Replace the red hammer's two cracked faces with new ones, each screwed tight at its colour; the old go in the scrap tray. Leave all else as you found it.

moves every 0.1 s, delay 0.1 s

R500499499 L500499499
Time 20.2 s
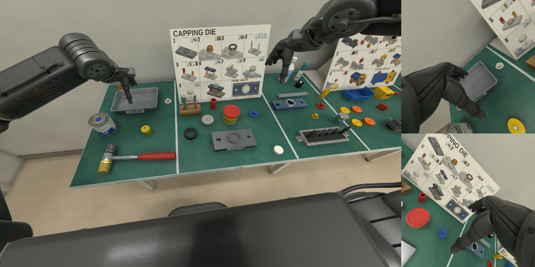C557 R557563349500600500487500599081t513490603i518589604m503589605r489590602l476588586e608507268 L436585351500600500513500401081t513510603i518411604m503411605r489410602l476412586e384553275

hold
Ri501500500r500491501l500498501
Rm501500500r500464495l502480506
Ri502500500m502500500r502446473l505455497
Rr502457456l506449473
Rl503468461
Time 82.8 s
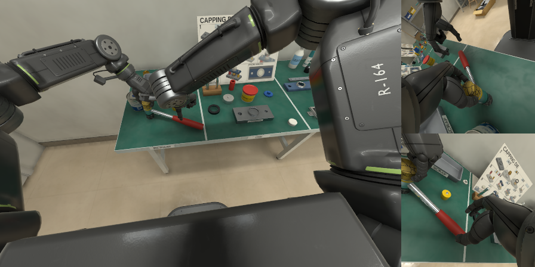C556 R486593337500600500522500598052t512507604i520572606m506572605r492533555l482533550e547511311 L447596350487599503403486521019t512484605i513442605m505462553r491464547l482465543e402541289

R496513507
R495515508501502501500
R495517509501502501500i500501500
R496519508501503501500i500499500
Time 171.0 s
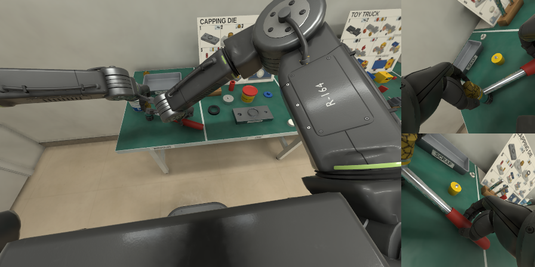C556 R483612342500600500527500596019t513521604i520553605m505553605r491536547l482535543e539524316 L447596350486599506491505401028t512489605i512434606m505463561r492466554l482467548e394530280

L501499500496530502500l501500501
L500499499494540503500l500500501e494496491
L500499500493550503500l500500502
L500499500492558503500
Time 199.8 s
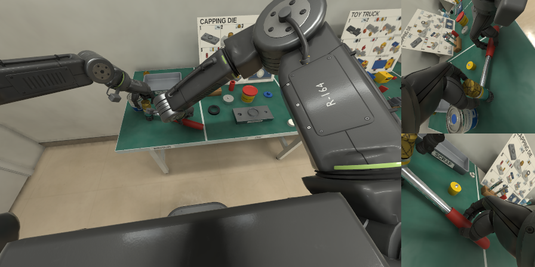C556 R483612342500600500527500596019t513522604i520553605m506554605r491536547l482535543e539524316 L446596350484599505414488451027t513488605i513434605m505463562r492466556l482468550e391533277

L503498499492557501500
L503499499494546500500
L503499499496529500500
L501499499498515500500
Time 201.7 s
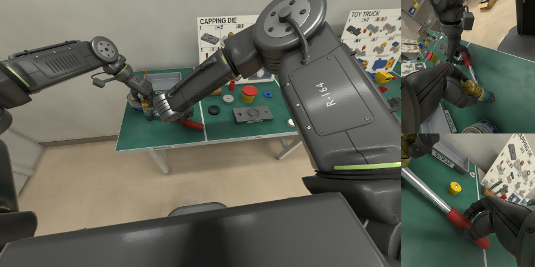C556 R483612342500600500527500596019t513522604i520553605m506554605r491536547l482535543e539524316 L447596349486599506402485512018t512482604i513440605m505463557r492466552l483467547e398540287

L500499499507451497500i501514497m500500498r500500498l500500498
L501499499508445496500e482478476
L501499499509443495500t503488498m500500498r500500498
L501499499509443495500
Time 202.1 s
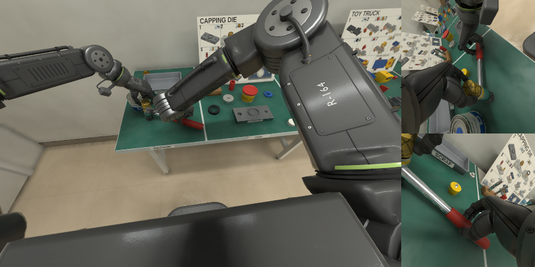C556 R483611342500600500527500596019t513522604i520553605m506554605r491536547l482535543e539524316 L446595350484599505407487464017t512481604i513439605m505463555r492467550l482467545e392535280

L501500498509444495500e498484492
L502500499509444496500t501488497m500499499r500499499l500499499
R501503500 L502500500509445496500
L502499501509450496500
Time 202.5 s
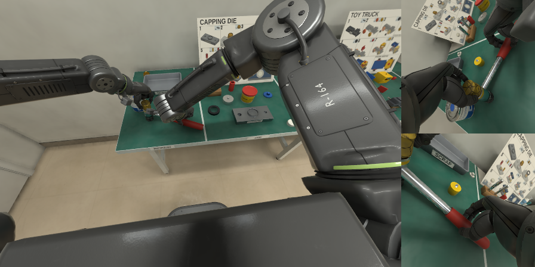C556 R483612342500600500527500596019t513522604i520553605m506553604r491536547l482535543e538525316 L446596349485599504445495417017t513481604i513440605m505463554r492466549l482467544e391529276

R501502500 L501499501508460497500
L501498500506474498500
hold
hold
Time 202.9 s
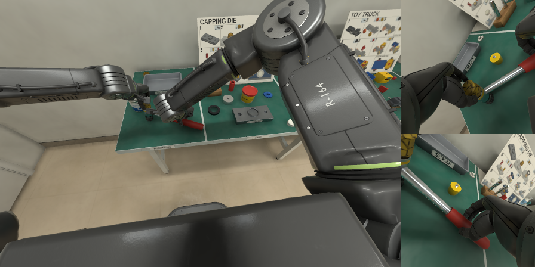C556 R483612342500600500527500596019t513522604i520553605m506553604r491536547l482535543e538525316 L446596350486599506488504401018t512482604i513440605m505462553r492466548l482466543e393530279

Lt503486497r500499499l500499500
hold
hold
hold
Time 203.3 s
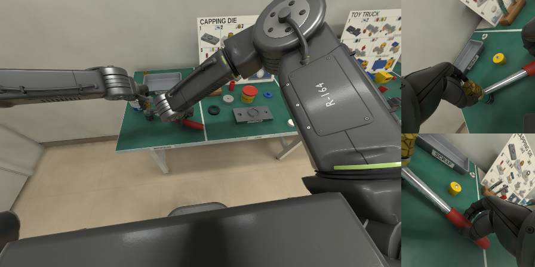C556 R483612342500600500527500596019t513522604i520553605m506553604r491536547l482535543e539525316 L447596350486599506493505400018t512482604i513440605m505462553r492465548l482465543e393530279

hold
Lr499499499
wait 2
Lt502492498i501508498
Lt500499500i500501500
Lt500501500i500499500
Lt500501500i500499500
Lt500502500i500498500
Lt500502500i500498500
Lt500505500i500495500m500501503r500500501l500500501
Lt500504500i500496500m500501506r500501503l501502503
Lm500501506r500502506l500502504
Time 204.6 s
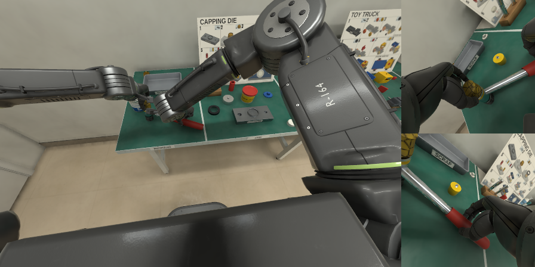C556 R483612342500600500527500596019t513522604i520553605m506554605r491536547l482535543e539525316 L447596350486599506493505400024t512486604i513436606m505462554r491464547l482465543e393530279

Lm500500505r500500504l500501502
L501500500499503500500m500500504r500500502l500500501
L501500500498510501500r500500502l501500501
L501500500497519501500
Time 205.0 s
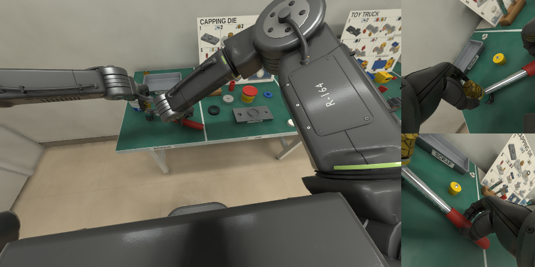C556 R483612342500600500527500596019t513522604i520553605m506554605r491536547l482535543e539525316 L447596350486599506493505400027t512488604i513433605m505463561r491465552l482467546e393530279

L501500500496529502500l500500501
L501500499495538502500r500500502l500500501e494496491
L500499499493548503500l500500501
L500499499492556503500l500500501
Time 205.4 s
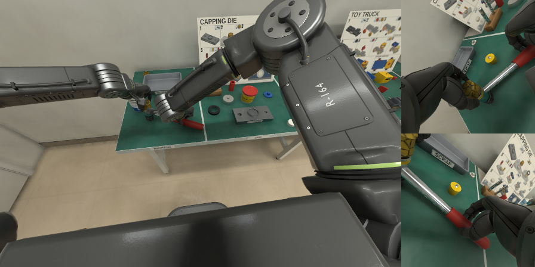C556 R483612342500600500527500596019t513522604i520553605m506554605r491536547l482535543e539525316 L447596350485599505467500406027t512488604i513433605m505463562r491466554l482467548e392530277

L500498501492561503500l500500501
L501498501492564502500l500500502
L502498501491566502500
L503498500491564501500
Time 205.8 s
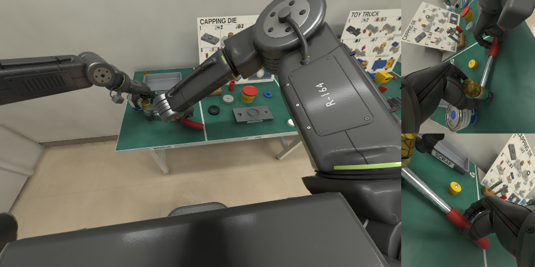C556 R483612342500600500527500596019t513522604i520553605m506554605r491536547l482535543e539525316 L446596349483599505419489443027t512488604i513433606m505463562r491466555l482467549e391532277

L504498499492558500500e525518529
L504499499493546500500
L503499499496529500500
hold
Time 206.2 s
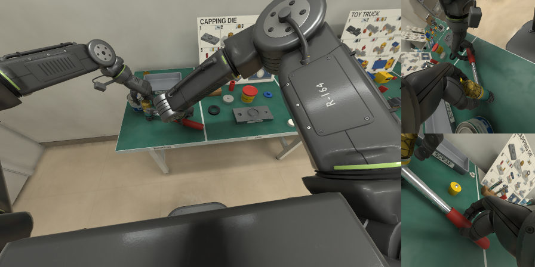C556 R483612342500600500527500596019t513522604i520553605m506553605r491536547l482535543e539524316 L446596349486599506401485504027t512488604i513433606m505463562r491466555l482467550e397539285

hold
Lt500495500i500505500
hold
Lt500495500i500505500
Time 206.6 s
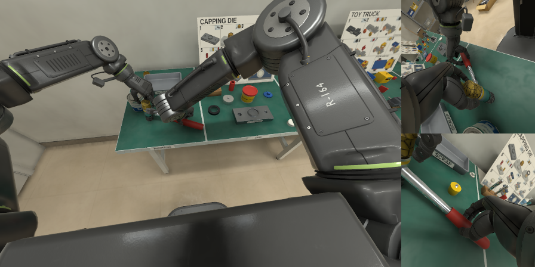C556 R483612342500600500527500596019t513522604i520553605m506554605r491536547l482535543e539525316 L447596349486599506402486517026t512488604i513434606m505463562r491466555l482467550e399540287

Lt500496500i500506500
Lt500496500i500506500
Lt500499500i500502500
Lt501494499i501507498m500500499r500500499l501500499
Lt501489498i501512497m500500497r500500497l501500498
L500500499501496500500t501487497i502514496
L500499499502486499500m500500497l501500498
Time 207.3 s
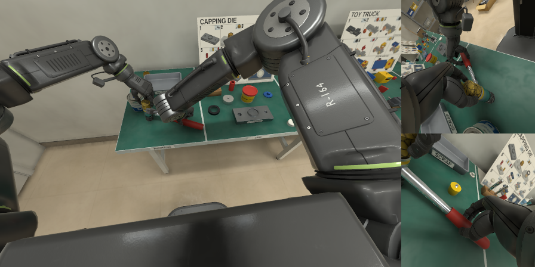C556 R483612342500600500527500596019t513522604i520553605m506553605r491536547l482535543e539525316 L447596349486599506402485517018t513482604i513440605m506463561r491466554l482467549e399540287

L500499499504473499500t501486497i502515497m500500497r500500498l501500498
L500499500506460498500r500500498e480490479
L500499499507451497500m500500497r500500498l500500498
L500499499508446496500
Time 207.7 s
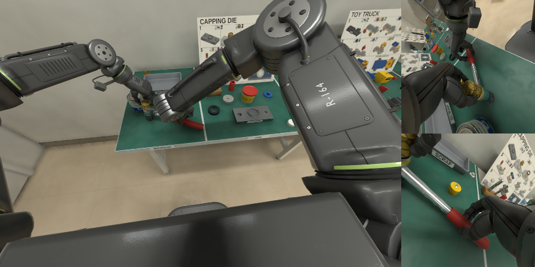C556 R483612342500600500527500596019t513522604i520553605m506554605r491536547l482535543e539524316 L447596349485599506401486493017t512481604i513440606m506463557r491466552l483467547e395539284

L501500499509444496500m500500498r500500498l500500498e489473480
L501500499509443496500t502488497m500500498r500499498
L501500498509443495500e498483492
L501500498509443495500
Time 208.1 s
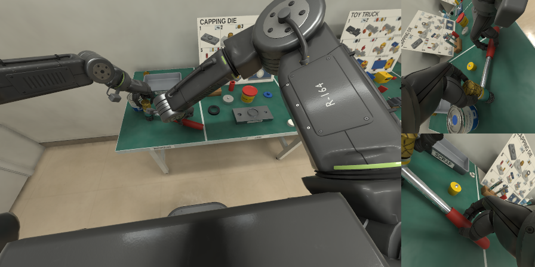C556 R483612342500600500527500596019t513522604i520553605m506554605r491536547l482535543e539525316 L446596350484599505422491438017t513481604i513439606m506463555r492466549l482467545e391531277

L501499500509445495500m500499499r500499498l500499499
Rt501517495 L501499501509451496500
L502499501508460497500
L501499501505474499500
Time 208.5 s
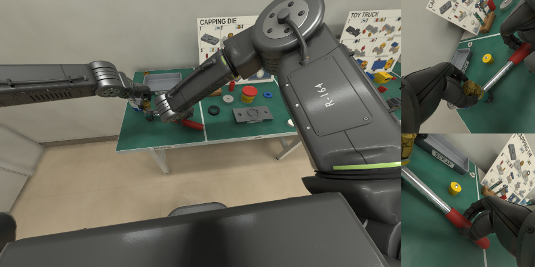C556 R483612342500600500527500596019t513522604i520553605m506553604r491536547l482535543e538525316 L446596350486599505470500404018t513482604i513440606m506462553r492464548l482466544e392530277

L501498500
hold
hold
hold
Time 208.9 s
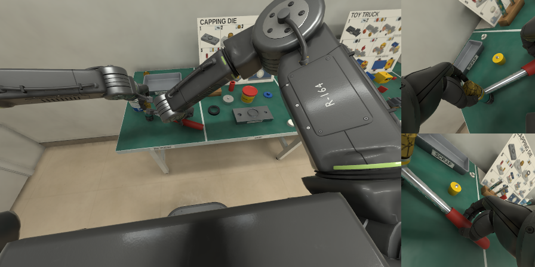C556 R483612342500600500527500596019t513522604i520553605m506553604r491536547l482535543e538525316 L447596350486599506492505400018t512482604i513440606m506462553r492464547l482466544e393530279

hold
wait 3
L502493499
L503488499500501500500
L503483500500504500500
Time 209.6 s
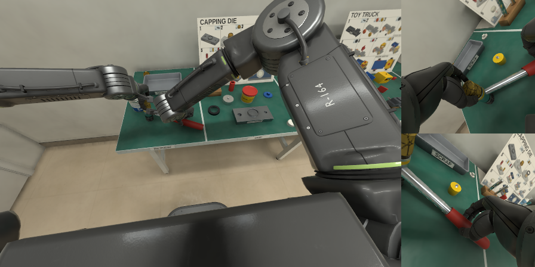C556 R483612342500600500527500596019t513522604i520553605m506553604r491536547l482535543e539525316 L447595350486599506493505400018t512482604i513440606m506462553r492464547l482466544e394530279

L502481501500507500500
L500481504499510500500e499490494
L498483507498511501500
L497486511498512501500
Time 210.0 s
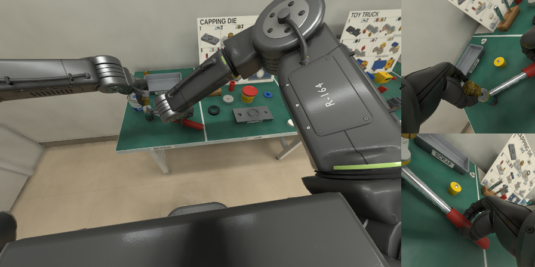C556 R483612342500600500527500596019t513522604i520553605m506553604r491536547l482535543e539525316 L447590350486599506485504401018t512482604i513440606m506462553r492464547l482466544e393528278

L496489513498511501500
L495492514499510501500
L495494513500508500500
L496496509500505500500
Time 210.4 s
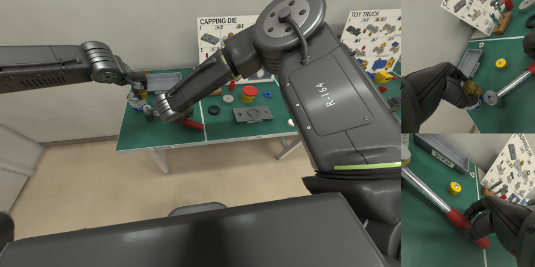C556 R483612342500600500527500596019t513522604i520553605m506553604r491536547l482535543e539525316 L445586355486599506474502404018t512482604i513440606m506462553r492464547l482466544e393526277

hold
hold
hold
hold
L501500508501500500500
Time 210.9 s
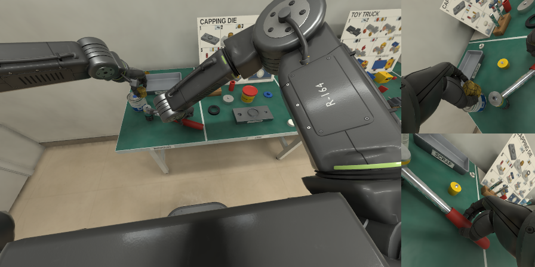C556 R483612342500600500527500596019t513522604i520553605m506553604r491536547l482535543e539525316 L444585356486599506470502404018t512482604i513440606m506462553r492464547l482466544e393526277

L501500517503501499500
L501500525504501498500
L501501529505501497500
L501502533505501497500e512506515
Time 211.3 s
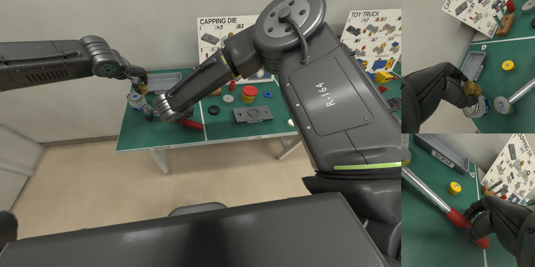C556 R483612342500600500527500596019t513522604i520553605m506553604r491536547l482535543e539525316 L444586362487599509470504405018t512482604i513441606m506462553r492464547l482466544e394527279

L501503536506501497500
L500504539507501496500
L499506541508501496500
L498507543509501496500
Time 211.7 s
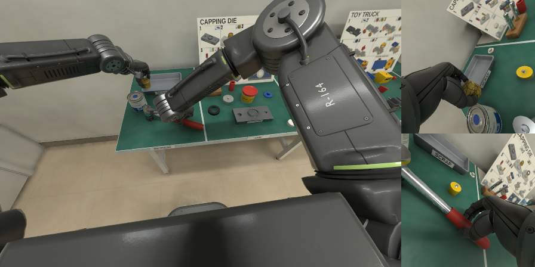C556 R483612342500600500527500596019t513522604i520553605m506553605r491536547l482535543e539525316 L444587373491599514469511406018t512482604i513441606m506462553r492464547l482466544e398530284

L497510544509501496500
L496513545508501496500
L495516545
L495522544
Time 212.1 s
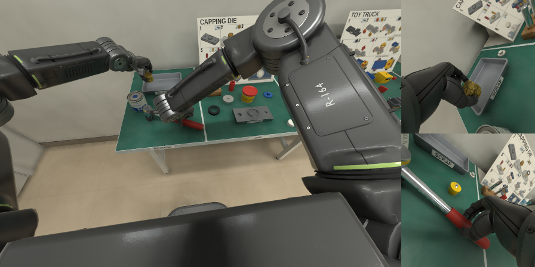C556 R483612342500600500527500596019t513522604i520553605m506553605r491536547l482535543e539525316 L443590388496597522468520407018t512482604i513441606m506462553r492464547l482466544e403536290

L495526541
L496529534
L497530526
L498530518
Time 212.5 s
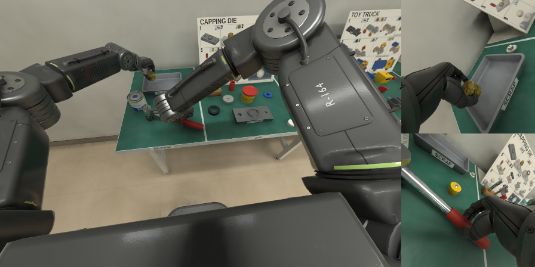C556 R483612342500600500527500596019t513522604i520553605m506553604r491536547l482535543e539525315 L441598400497597523468521408018t513482604i513441606m506462553r492464547l482466544e413545297

L499530512
L499529508
L500527505
L500519502
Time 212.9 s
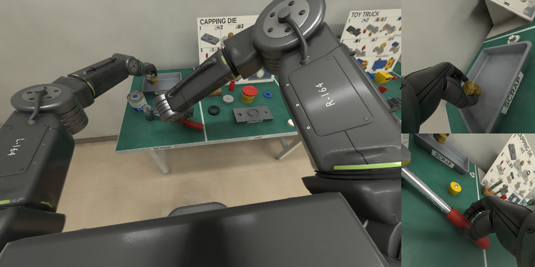C556 R483612342500600500527500596019t513522604i520553605m506553604r491536547l482535543e539525315 L441608405497597524468522408018t513482604i513441606m506462553r492464547l482466544e421554301

L501511500
hold
hold
hold
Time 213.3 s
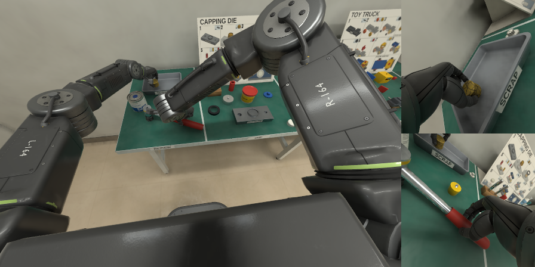C556 R483612342500600500527500596019t513522604i520553605m506553605r491536547l482535543e539525315 L441611405497597524468522408018t513482604i513441606m506462553r492464547l482466544e424558301

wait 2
Rt503517496
L502498498
hold
L501498498
hold
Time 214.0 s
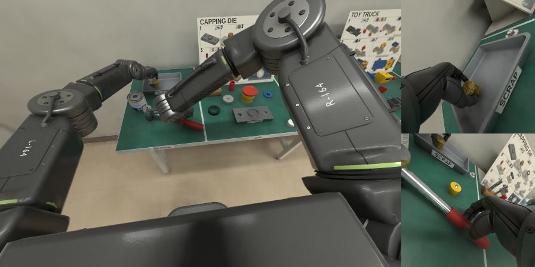C556 R483612342500600500527500596019t513522604i520553605m506553604r491536547l482535543e539525316 L441611405497597524469522408018t513482604i513441606m506462553r492464547l482466544e424558301

hold
L501499498
L501500498
L501501498
L501502498
L501502498
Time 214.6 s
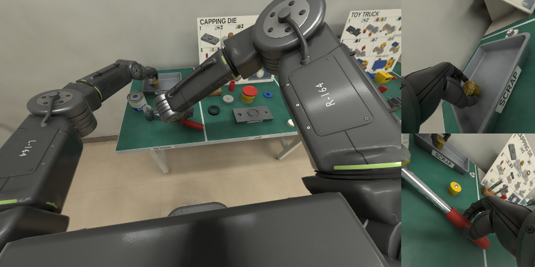C556 R483612342500600500527500596019t513522604i520553605m506553604r491536547l482535543e539525316 L441612405497597524469522408018t513482604i513441606m506462553r492464547l482466544e424558301

L501502499
L501502499
L501502499
L501502498
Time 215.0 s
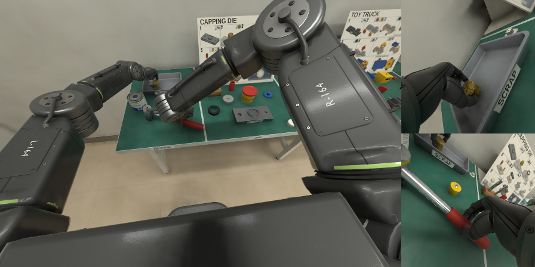C556 R483612342500600500527500596019t513522604i520553605m506553604r491536547l482535543e539525316 L441613405497597524468522408018t513482604i513441606m506462553r492464547l482466544e425559301

L501502498
L501502498
hold
hold
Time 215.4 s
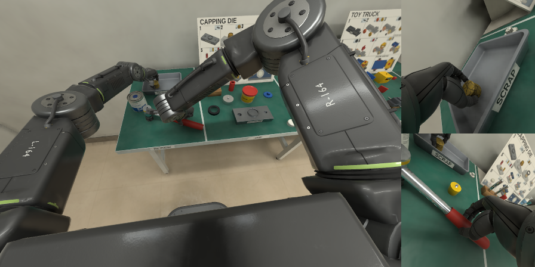C556 R483612342500600500527500596019t513522604i520553605m506553604r491536547l482535543e539525316 L441614405497597524469522408018t513482604i513441606m506462553r492464547l482466544e425560301

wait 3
L501500498
hold
hold
Rt502513497i499493498m499495498 Lt502490498i501511497
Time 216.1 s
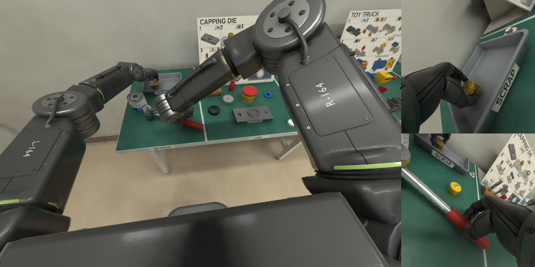C556 R483612342500600500527500596019t513522604i520553605m506553605r491536547l482535543e539525316 L441614405497597524468522408018t512482604i513441606m506462553r492464547l482466544e425560301

R501502499t501505499i499498499m500498499 Lt500497499i500504499
R501501499t500499500i500501500m500501500 Lt500501500i500499500
Rt500499500i500501500m500502500 Lt500501500
Rt500498500i500502500m500502500 L501500498t500502500i501498500
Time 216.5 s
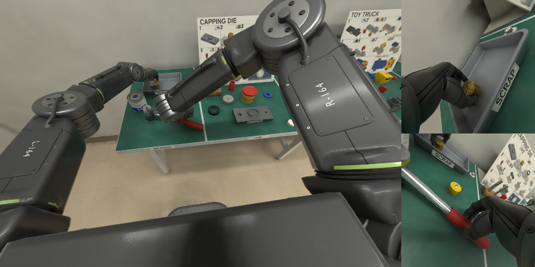C556 R483612342500600500527500596021t513521604i520554605m506554604r491536547l482535543e538525316 L441614405497597524468522408020t513483604i512440605m506462553r492464547l482466544e425560301

Rt500498500i500502500m500503500 Lt500502500i500498500
Rt500495500i500507500m500506500r500499501l500500501 Lt500504500i500496500
Rr500498503l501498502 Li500497500
Rt500498500m500504501r500499505l500499504 Lt500502500i500497500m500501502r500500501l500500501
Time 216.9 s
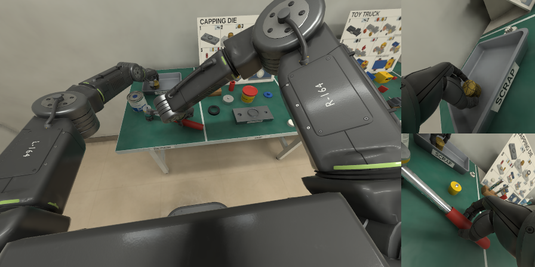C557 R483612341500600500527500596027t513518605i520557605m506558604r491536547l482535543e538525315 L441614405497597524468522408024t512486604i513437606m506462553r492464547l482466544e425560301

Ri500503500m500503501l500499503 Lt500501500i500497500m500500505r500501504l500501503
Rt500496500i500506500m500506501r500500502 Lt500504500i500495500m500500505r500501503
Rr500500502l500500503 Lm500500505r500501505l500501505
Li500498500m500501504r500501504
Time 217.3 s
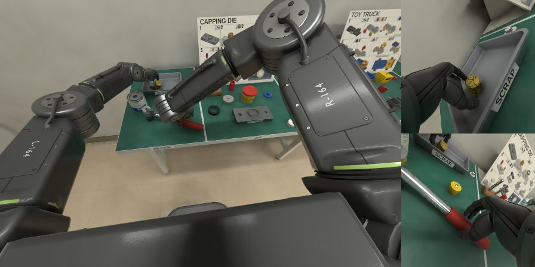C557 R483612341500600500527500596036t513515605i520564605m506563605r492534552l482533546e538525315 L441614405497597524468522408028t512488604i513432606m506463557r492465550l482467546e425560301

Rr500500502 Lm500501504r500501504
Rr500500502l500500501 Lr500500502
Rt500498500i500502500m499502500 Lt500503501i500498500
Rt500497500i500503500m499504500r500500502l501499501
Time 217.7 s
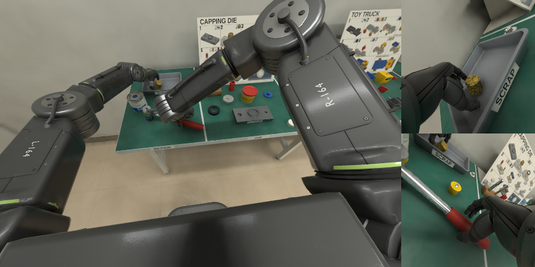C557 R483612341500600500527500596043t513511605i520567605m506567606r492534554l482533549e538525315 L441614405497597524468522408032t512491604i513430606m506464562r492466555l482467549e425560301

Rt500497500 Lt500502500i500498500
hold
hold
hold
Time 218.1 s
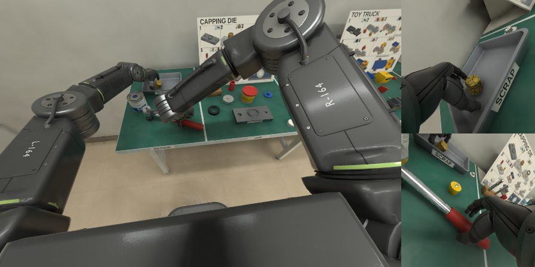C557 R483612341500600500527500596049t513509605i520570605m505570606r492534556l483532550e538525315 L441614405497597524468522408035t512494605i513428606m506464562r492466555l482467550e425560301

hold
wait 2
L501498497
hold
hold
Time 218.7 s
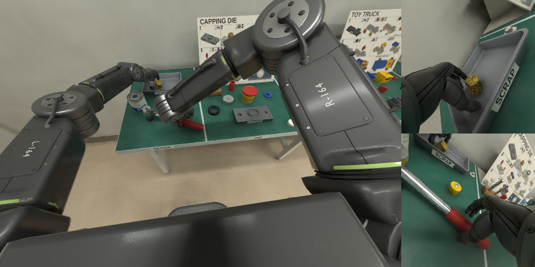C557 R483612341500600500527500596049t513508605i520570605m505571606r492534556l483532550e538525315 L441614405497597524468522408036t512494604i513428606m506464562r492466555l482467550e425560301

hold
hold
R501492499t500499500i500501500m500501500 L501485497e496489500
R501484499 L501472496
R501477499 L501462495
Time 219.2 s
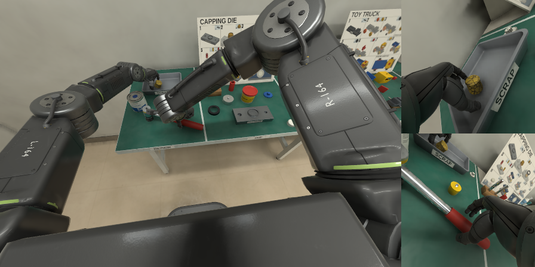C557 R483612341500600500527500596050t513508605i520570605m505571606r492534556l483532550e539524315 L441613405497597524469522408036t512494604i513428606m506464562r492466555l482467550e424559301

R501475499 L501459494
R500476499 L501462494498498498500
R500479499 L501467493496496495500
R500485499500498500500 L501470493493494492500
